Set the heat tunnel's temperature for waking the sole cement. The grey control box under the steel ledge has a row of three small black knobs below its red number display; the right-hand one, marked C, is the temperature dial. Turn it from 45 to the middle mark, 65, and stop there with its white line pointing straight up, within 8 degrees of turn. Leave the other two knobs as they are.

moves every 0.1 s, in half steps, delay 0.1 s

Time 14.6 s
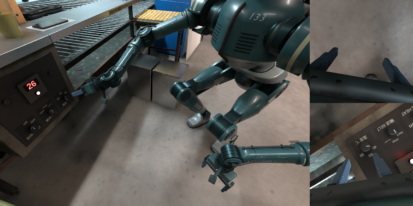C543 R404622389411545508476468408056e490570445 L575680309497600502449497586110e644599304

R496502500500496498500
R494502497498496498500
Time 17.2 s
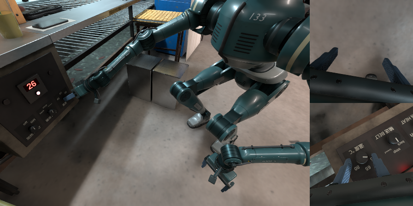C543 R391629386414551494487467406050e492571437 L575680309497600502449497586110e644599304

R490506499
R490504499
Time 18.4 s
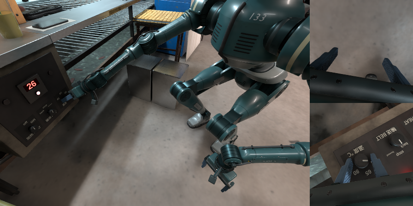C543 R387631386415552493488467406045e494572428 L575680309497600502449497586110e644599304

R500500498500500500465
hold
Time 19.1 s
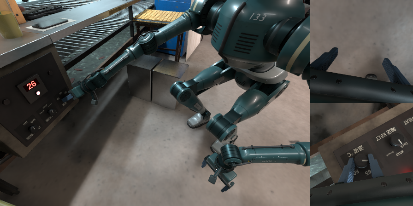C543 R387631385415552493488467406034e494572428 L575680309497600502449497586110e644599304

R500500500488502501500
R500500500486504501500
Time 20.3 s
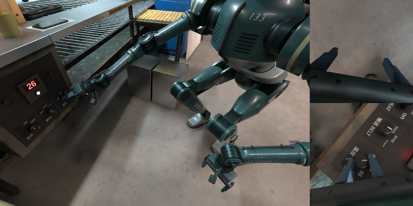C543 R387630385411541480485432428034e494576436 L575680309497600502449497586110e644599304

R500502500472506501500
R500502500472506499500
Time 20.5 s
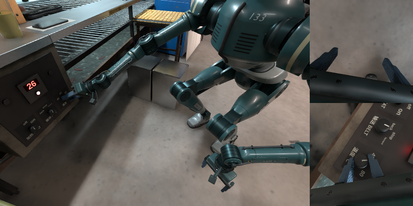C543 R387630385410538478484425435034e495577437 L575680309497600502449497586110e644599304

R500502500472506499500
R500502500472504499500
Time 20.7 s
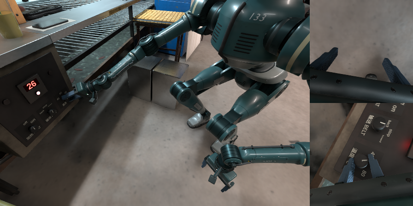C543 R387630385410536476485420441034e496579437 L575680309497600502449497586110e644599304

R500502500474504499500
R500502500476504497500
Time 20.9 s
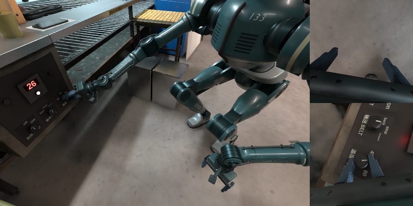C543 R387630385409531472484413452034e496580438 L575680309497600502449497586110e644599304

R500500500476504497500
R500500500476504497500
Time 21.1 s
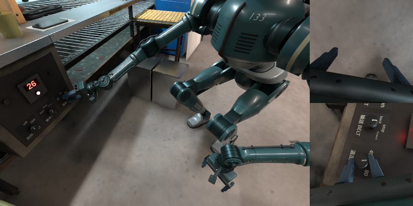C543 R387630385409529471484410460034e497581437 L575680309497600502449497586110e644599304

R500500500478502498500
R500500500480502500500
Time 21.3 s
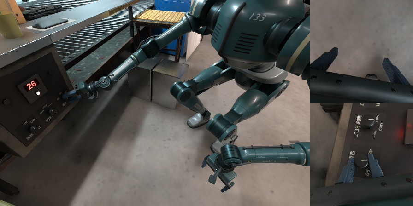C543 R387630385409527470483407468034e497582437 L575680309497600502449497586110e644599304

R500500500484502500500
R500500500486502499500
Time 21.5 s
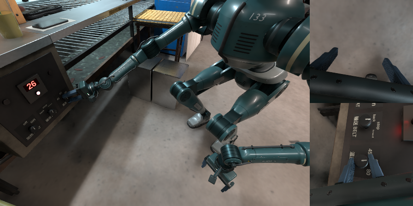C543 R387630385408524468484404476034e498582437 L575680309497600502449497586110e644599304

R500500500488500499500
R500500500490500499500
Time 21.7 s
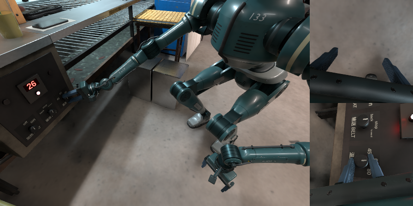C543 R387630385408522467484403481034e498583436 L575680309497600502449497586110e644599304

hold
R500500500498502498500
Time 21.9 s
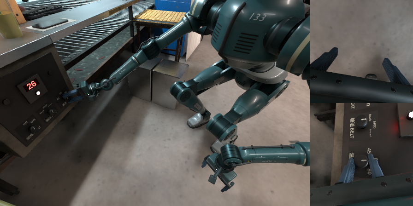C543 R387629385408520466484403484034e498583436 L575680309497600502449497586110e644599304

hold
hold
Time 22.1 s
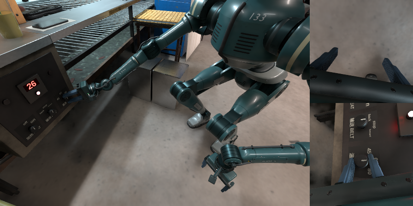C543 R387629385408520466484402485034e498583436 L575680309497600502449497586110e644599304

R500500500500500500522
hold
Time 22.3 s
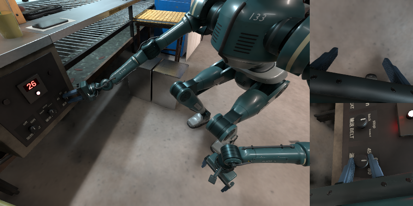C543 R387629385408521466484402485034e498583436 L575680309497600502449497586110e644599304

hold
R498502502
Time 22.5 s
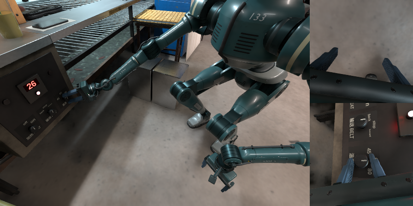C543 R387629384408520466484402485043e498583436 L575680309497600502449497586110e644599304

hold
hold
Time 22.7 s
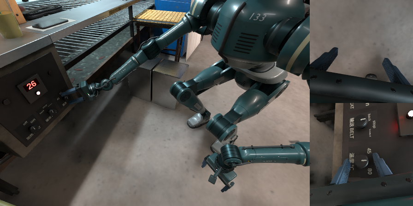C543 R387630385408520466484402485056e498582435 L575680309497600502449497586110e644599304

hold
hold
R512498505500500500540
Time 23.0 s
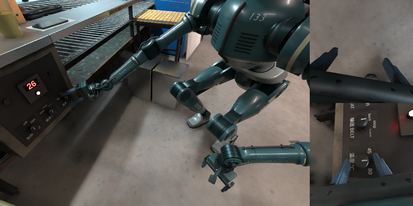C543 R387630385408521466484402485056e498582435 L575680309497600502449497586110e644599304

R525494509500500500540e499512566
R537492514500500500540
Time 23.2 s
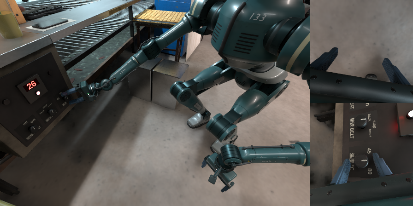C543 R388629385408521466484402485056e498583438 L575680309497600502449497586110e644599304

R547490515500500500540
R554490522500500500537
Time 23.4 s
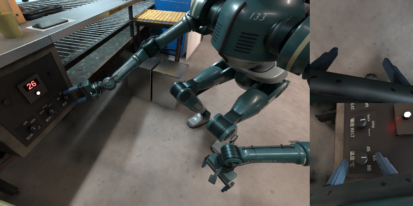C543 R392628386408521466483402485073e499584446 L575680309497600502449497586110e644598304

R558486522 L500500500
R560488520
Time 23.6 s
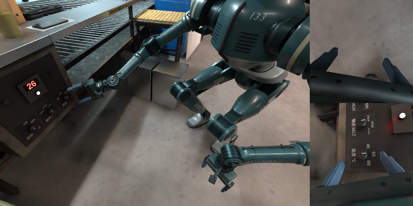C543 R398628388408521467483403485091e500586456 L575680309497600502449497586110e644598304

R560488520
R554488520
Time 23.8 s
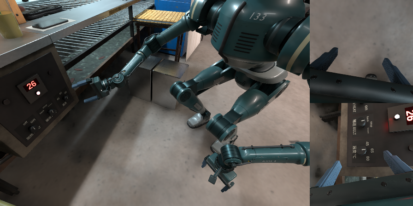C543 R402626390408521467483403485105e501586463 L575680309497600502449497586110e644598304

R548488517
R539492512e505492533
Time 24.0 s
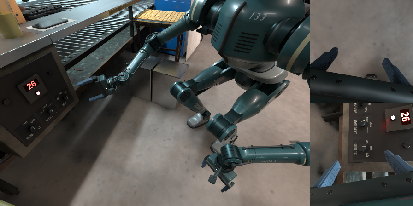C543 R410625393408521467483403485110e503585470 L575680309497600502449497586110e644598304

R529494511
R513496505
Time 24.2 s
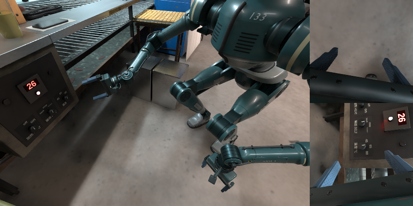C543 R415624394408521466483403485110e503585473 L575680309497600502449497586110e644599304

hold
R500500500
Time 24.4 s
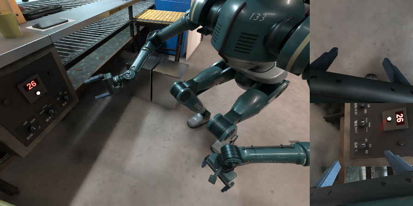C543 R417624395408521466483403485110e504584475 L575680309497600502449497586110e644599304

hold
hold
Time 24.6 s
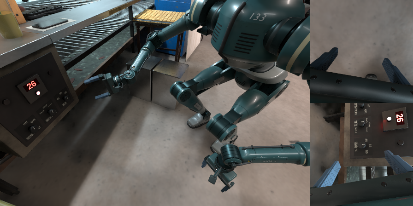C543 R417624395408521466483402485110e504584475 L575680309497600502449497586110e644599304

hold
hold
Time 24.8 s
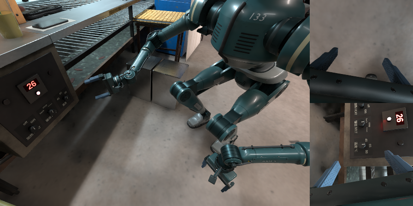C543 R417624395408521466483402485110e504584475 L575680309497600502449497586110e644599304

hold
hold
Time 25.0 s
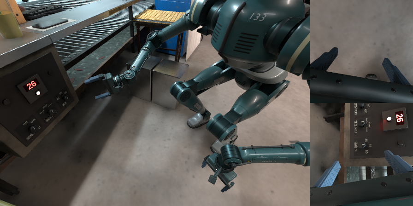C543 R417624395408521466483402485110e504584475 L575680309497600502449497586110e644599304

hold
